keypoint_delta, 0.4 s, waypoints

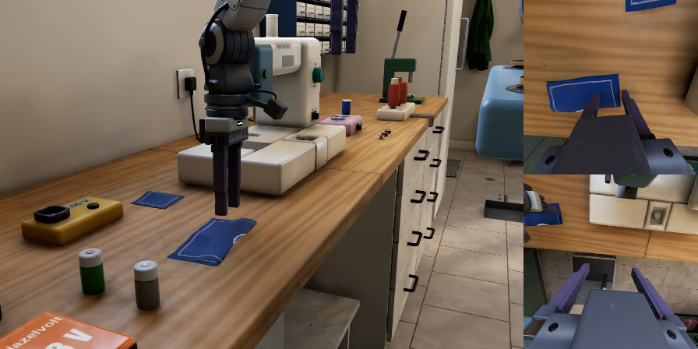R 146 13 894, 0 100 0, 42 0 91, 80. L -56 249 728, -2 100 -6, 33 7 94, 40. Camera 285, 0 27 96, 100 1 0

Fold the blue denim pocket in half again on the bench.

R500500500 L501524503498500501500500500
